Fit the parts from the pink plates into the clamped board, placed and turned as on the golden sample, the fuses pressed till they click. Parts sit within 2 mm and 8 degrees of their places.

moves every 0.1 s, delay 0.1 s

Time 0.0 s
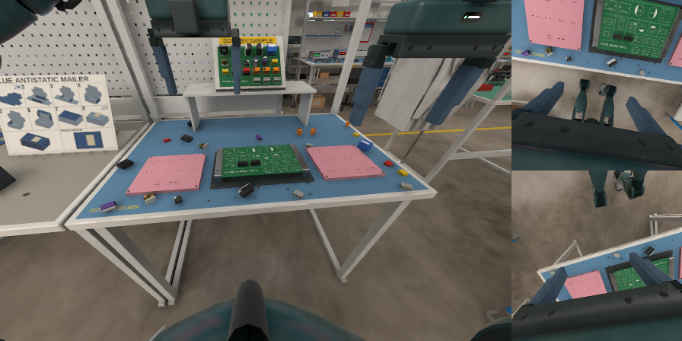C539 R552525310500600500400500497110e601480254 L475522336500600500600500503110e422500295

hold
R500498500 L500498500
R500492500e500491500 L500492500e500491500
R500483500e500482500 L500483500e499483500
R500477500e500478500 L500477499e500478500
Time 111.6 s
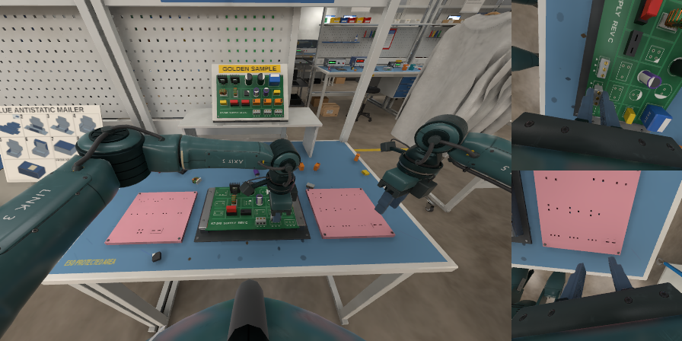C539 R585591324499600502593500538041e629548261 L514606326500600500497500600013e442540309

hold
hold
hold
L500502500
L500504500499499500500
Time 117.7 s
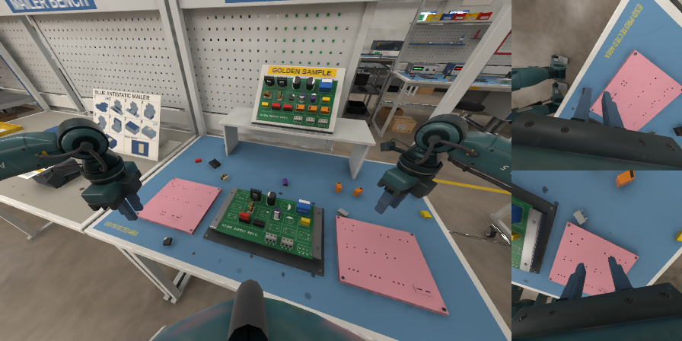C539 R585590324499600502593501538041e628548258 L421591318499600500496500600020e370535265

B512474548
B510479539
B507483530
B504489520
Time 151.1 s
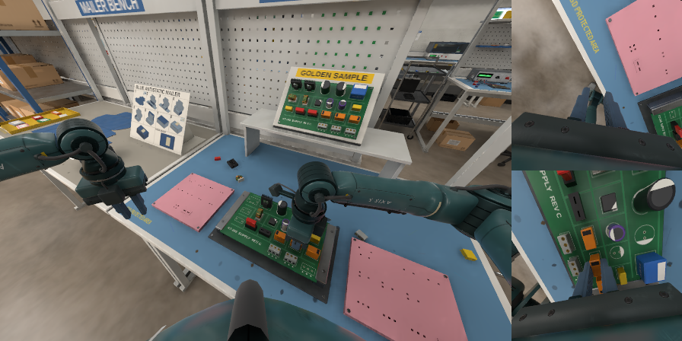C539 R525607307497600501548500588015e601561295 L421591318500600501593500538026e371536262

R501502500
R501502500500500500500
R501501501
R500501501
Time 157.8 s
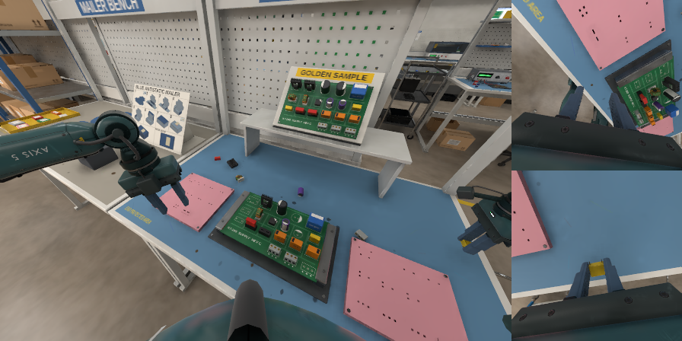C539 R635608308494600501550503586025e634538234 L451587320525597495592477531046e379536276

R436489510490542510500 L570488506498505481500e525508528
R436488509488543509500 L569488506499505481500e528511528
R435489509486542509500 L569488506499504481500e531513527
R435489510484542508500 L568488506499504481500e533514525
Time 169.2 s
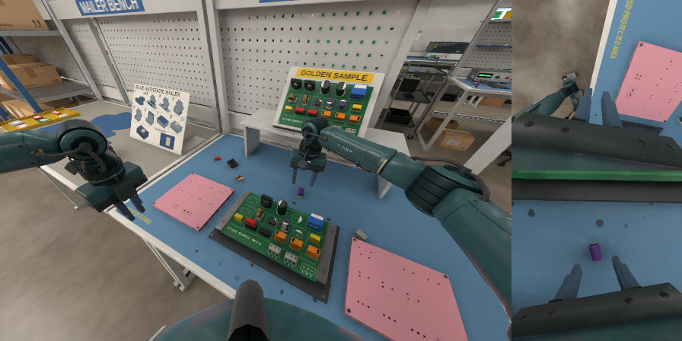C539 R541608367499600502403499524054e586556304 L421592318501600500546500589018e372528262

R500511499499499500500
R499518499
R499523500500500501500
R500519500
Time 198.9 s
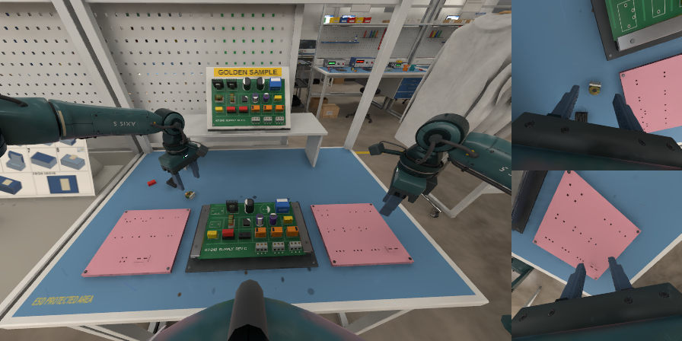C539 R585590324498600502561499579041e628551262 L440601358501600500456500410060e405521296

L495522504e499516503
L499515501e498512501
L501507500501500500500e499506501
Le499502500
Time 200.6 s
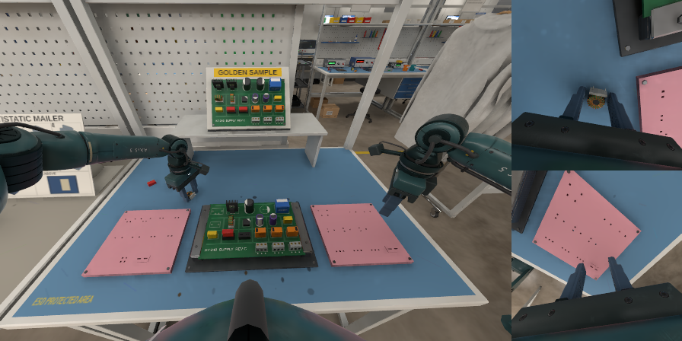C539 R585590324498600502561499579041e628551262 L438620360500600500458500409040e405534299

hold
hold
hold
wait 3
R494499501499496502505 L500495500
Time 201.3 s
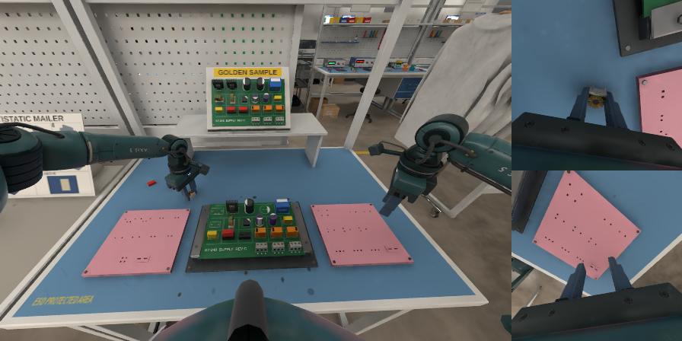C539 R585590324498600502561499579041e628551262 L438620360500600500458500409027e405534299

R486498501498490504500 L500490500
R473497502498481508500 L502482498499503499500
R462495503497472513500 L506477495498508497500
R452494504497466517500 L516476491498518493500
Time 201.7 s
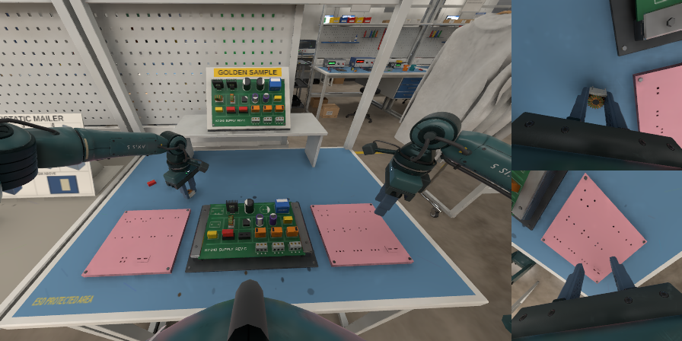C539 R576589324490599498543506590046e625553268 L438615359501600500455500411027e404531298

R447493505499462519500 L525479486498529489500
R445492505502462521500 L532483481498538485500
R445492505504463523500 L537486478500542482500
R445492505507464524500 L539486476503544479500
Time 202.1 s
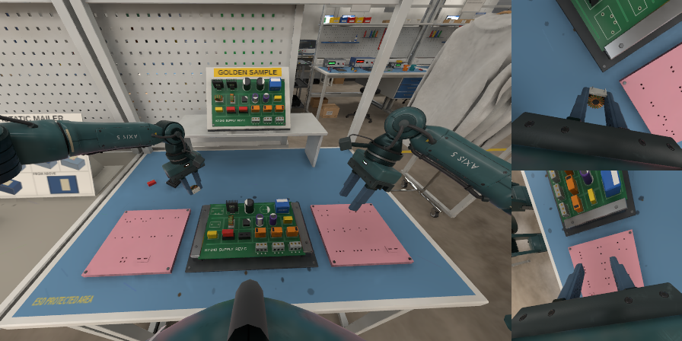C539 R556586326469594487492511599046e619558277 L448607354515599494425508435027e401531296

R445492505509465525500 L538486477506543478500
R445492505511466526500 L538486477509542477500
R446491505513468527500 L538485477511541477500
R447491505515471527500 L538485477513540476500e497515499
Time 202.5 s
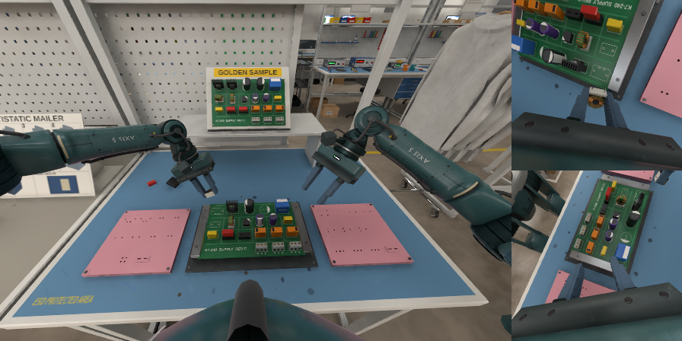C539 R532582328446581476442486580046e607566287 L465600343539591484408539495027e397536295

R448492504516473527500e483510508 L538485477516538474500e498515499
R455494503515478524500e472516511 L538484478518536473500
R464496502512484518500 L537484478520534473500
R476500500507491511500 L535485479521530473500
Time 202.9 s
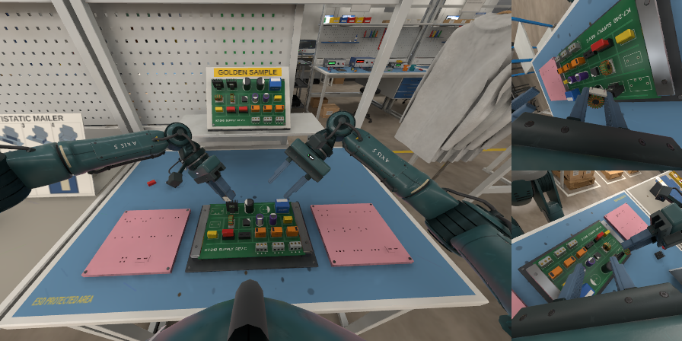C539 R510578330430563467430445545046e594572294 L482593333560576475443562554027e397543294

R488501499504496506500 L531487481520525475500
R495501499 L523490486515518482500
L514494492509511489500
L506497496505505494500
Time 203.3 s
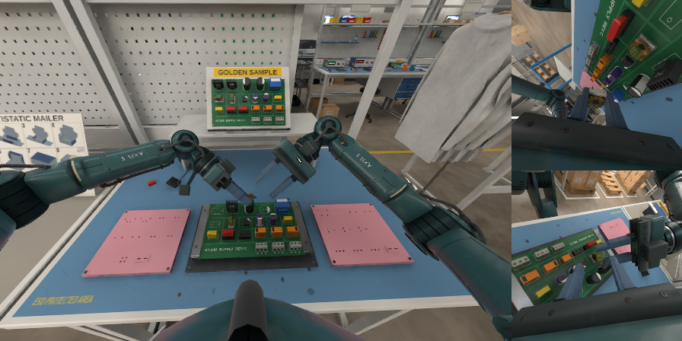C539 R503578329426557465433434534046e589576295 L496587325574560469493552585027e398553294

hold
hold
hold
R497502498500500500482
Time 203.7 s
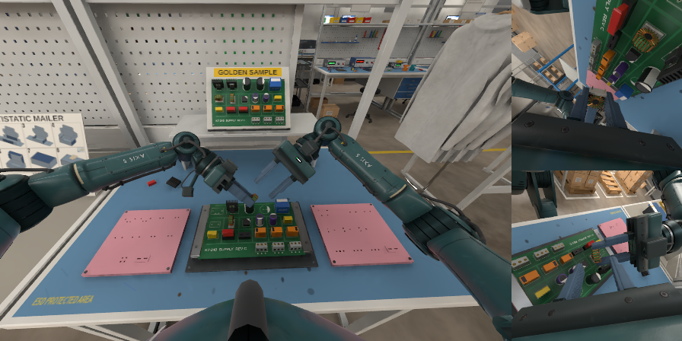C539 R503578329426557465433434534046e589576295 L497587324575558469497550587027e398553294

R492506496
R486511493499499500500
R483513491
R486510493
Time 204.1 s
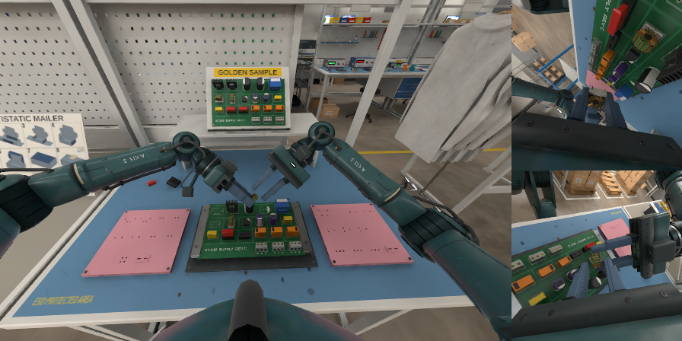C539 R498582327426557464433434534028e587577295 L497587324575559469497550587027e398553294

R492506496
R497503498
R499501499
hold
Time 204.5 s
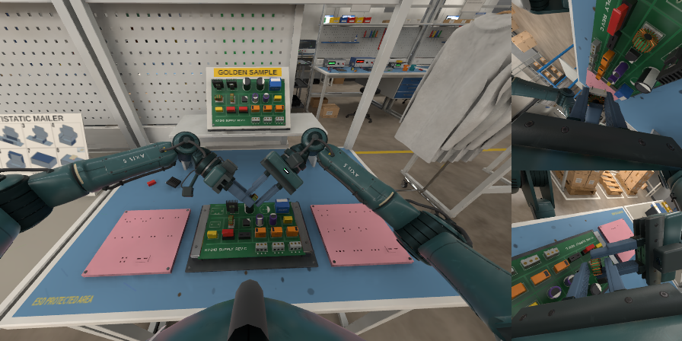C539 R495584325426557464433434534028e585579295 L497587324575559469497550587027e398553294

R500500500500500500472
hold
hold
hold
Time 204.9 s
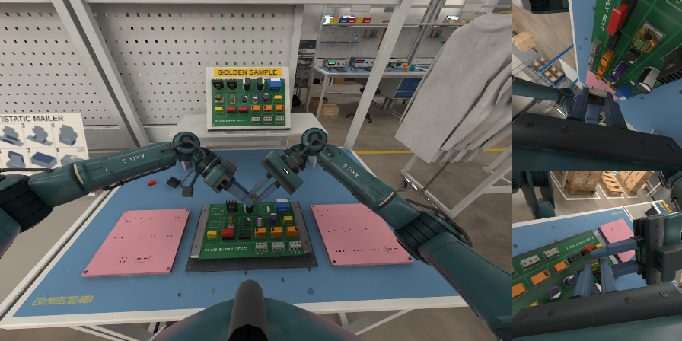C539 R495584325426557464433434534012e585579295 L497587324575559469497550587027e398553294

hold
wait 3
L500500500500500500514
L500500500500500500512
hold
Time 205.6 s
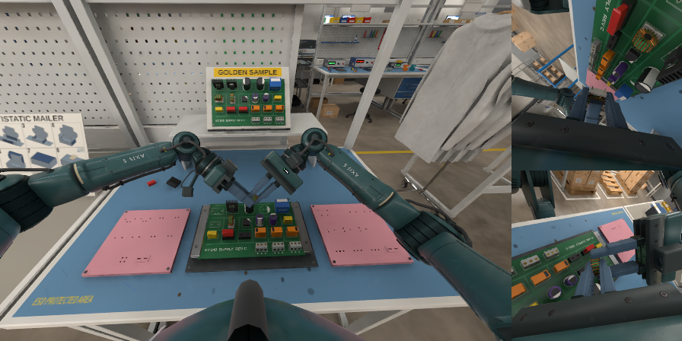C539 R495584325426557464433434534011e585579295 L497587324575559469497550587033e398553294

hold
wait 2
L496497501
L491493504
L484490508501501501500
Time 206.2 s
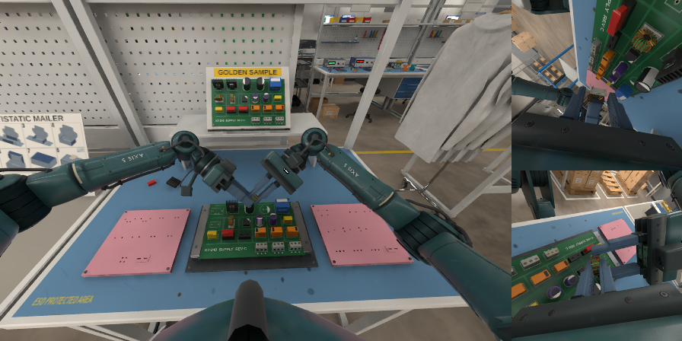C539 R495584325426557464433434534011e585579295 L495585325575558469497550587039e397553293

L477491512502501503500
L469496517506503508529
L461506524511505515500
R499501500499501498500 L453515531515508521500
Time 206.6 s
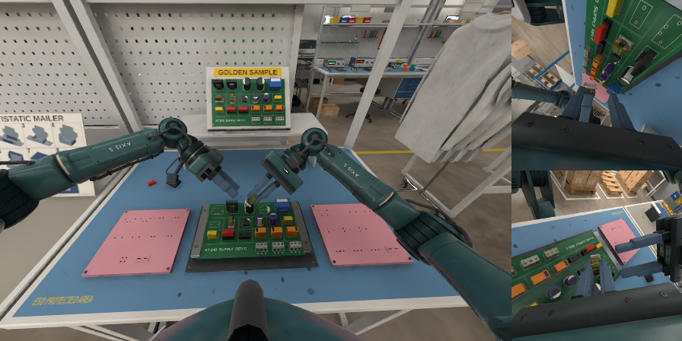C539 R495584325426557464433434534011e586579295 L484584331568567471496544590046e395549292

R496502500498503495500 L447522536518511526500
R491504500496508489500 L444524539519513529500e510478509
R485507500493514480500 L443524540518514530500
R479509499492520473500 L442522540516514530500
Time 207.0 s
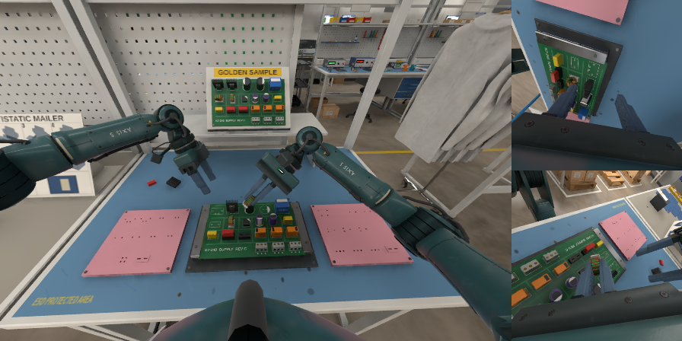C539 R492586325431564467428445543011e584578296 L461593347533593483500518598068e398541295

R475511499492525469500 L441522540515514531500
R474512499493530468500 L442521541514515532500
R475511499495532469500 L443519540511515532500
R474510499498534470500 L448517536509513530500
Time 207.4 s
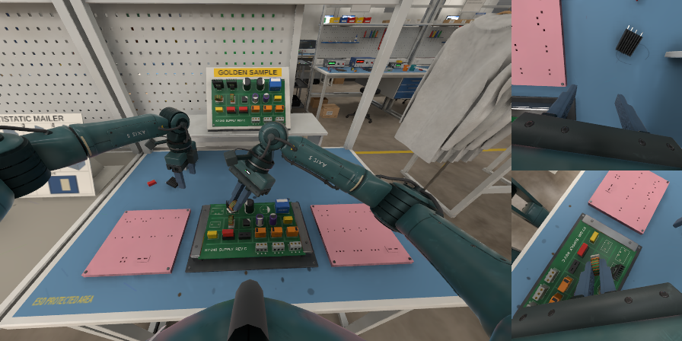C539 R481591324456587480436485575011e573568305 L435602364486599501518501598068e404537299

R474509499501536472500 L457517530507510525500
R476509499504534475500e449483505 L469515521505507517500
R480509500505529480500 L483510512503504509500
R486511500505521486500 L493506505502502504500
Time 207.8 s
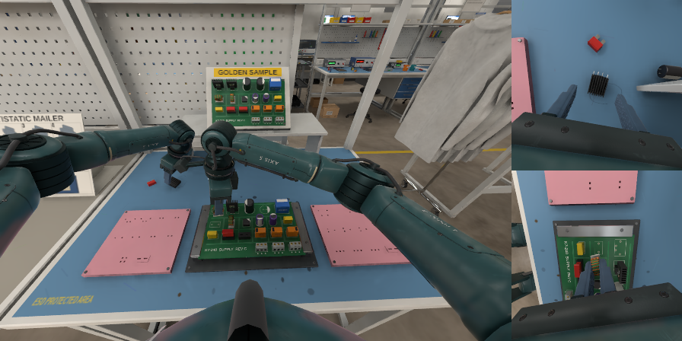C539 R470595324487599495479502598011e552559309 L418608375457589513530501595068e411540302

R492513500504513492500 L498503502
R496514500502506497500
R499514500
R500512499
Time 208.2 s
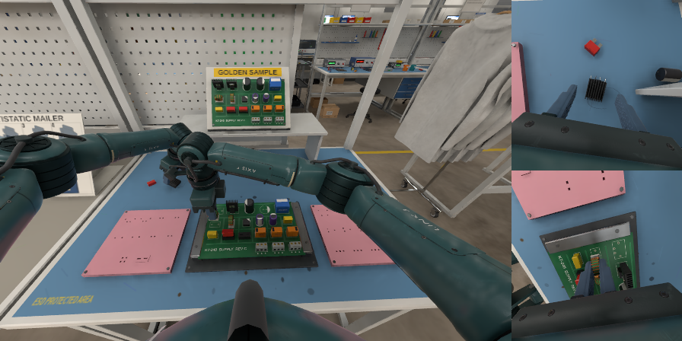C539 R467601324498600501496499600011e542558308 L417610376455588514531500595068e411541303

R500508500
R500504500
hold
hold
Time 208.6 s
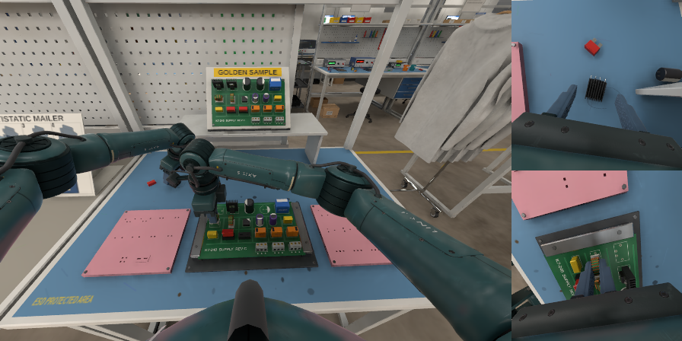C539 R467604324498600501496499600011e542559308 L417610376455588514531500595068e411541303

hold
R500501500
R499503500500499501500
R499504500
R500504500500500501500
R500504500
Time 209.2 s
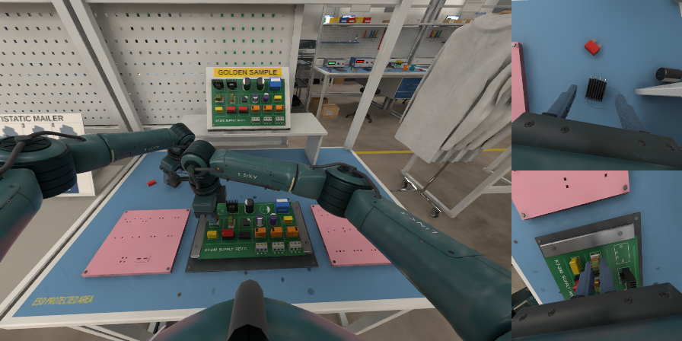C539 R467605324497600501495499600011e542560308 L417610376456588514531500595068e411541302

R500505500
R500505500
R500505500
R500505500
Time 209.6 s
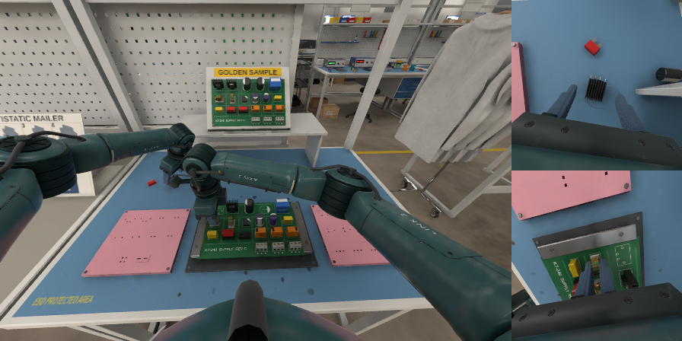C539 R467607324496600501495499600011e542561308 L417610376456588514531500595068e411541302

R500505500
hold
R500500500
hold
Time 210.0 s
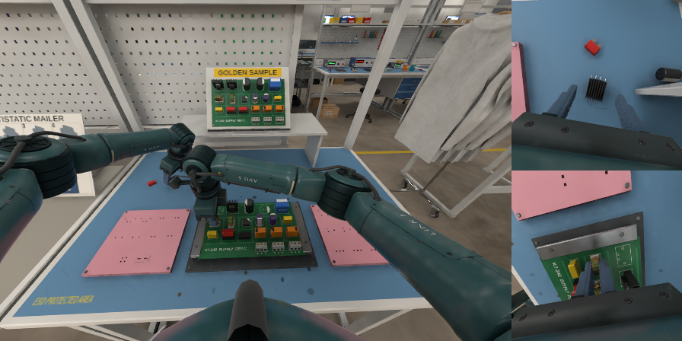C539 R467608324496600501495499600011e542561308 L417610376455588514531500595068e411541303

hold
hold
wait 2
L498504500500501500480
L495510501501501500500
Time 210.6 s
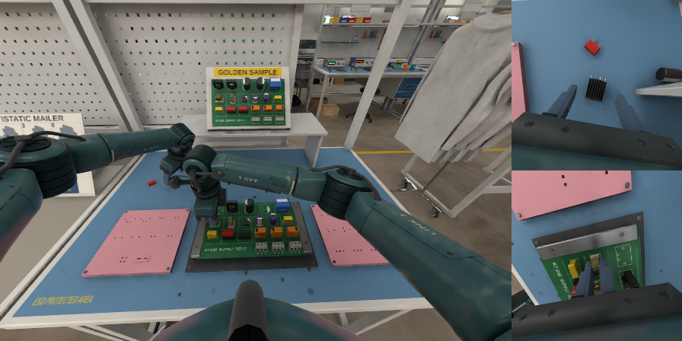C539 R467608324496600501495499600011e543561308 L417610376456588514531500595068e411541303

L491517502
L489520503
L492517503500501500500
L496510502
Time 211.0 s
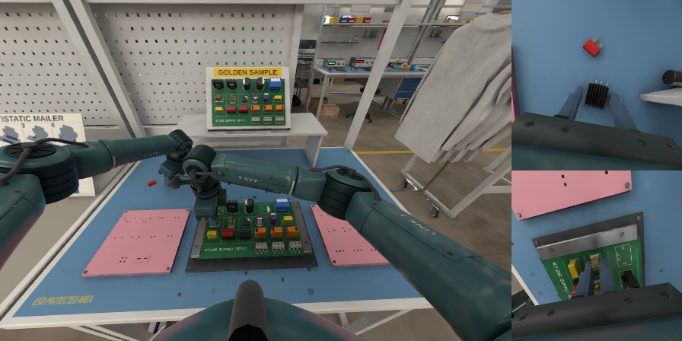C539 R467608324496600501496499600011e543561308 L414616377456588515532499595048e411544302

L498504501
hold
hold
L500500500500500500460
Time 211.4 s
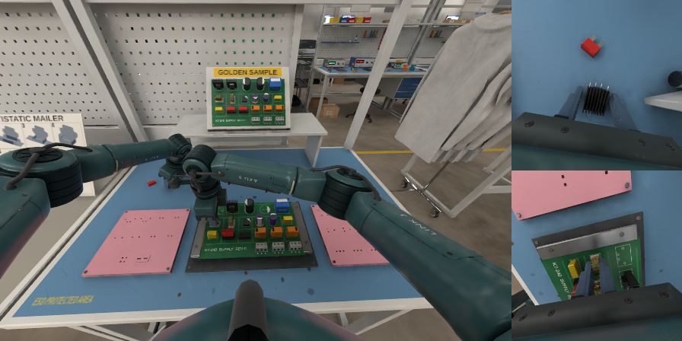C539 R467608324496600501496499600011e543561308 L413619377456588516533499595048e412546302

L500500500500500500460
L500500500500500500460
L500500500500500500462
hold
